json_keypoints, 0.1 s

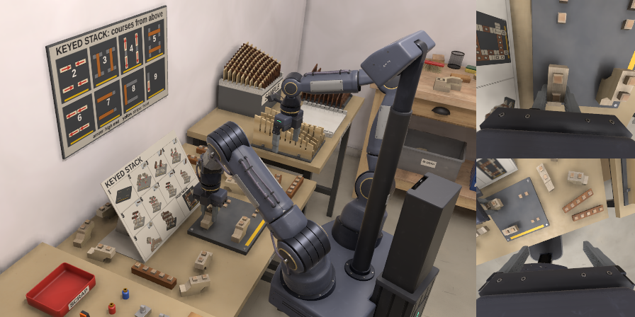R 407 -181 297, 0 0 -100, 0 -100 0, 110. L 510 90 59, 0 -1 -100, -96 -27 0, 29. Base. Camera -399 1062 1105, 54 -66 -52, -75 -66 6
{"right": {"points": [407.6, -180.8, 416.9, 407.4, -115.8, 296.9, 407.4, -245.8, 296.9]}, "left": {"points": [509.7, 90.8, 179.3, 486.4, 83.5, 59.3, 533.6, 96.7, 59.3]}, "base": [0.0, 0.0, 0.000]}

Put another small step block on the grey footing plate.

{"right": {"points": [407.4, -180.8, 416.9, 407.3, -115.8, 296.9, 407.3, -245.8, 296.9]}, "left": {"points": [509.2, 90.2, 175.6, 499.9, 86.7, 55.6, 519.2, 92.1, 55.6]}}
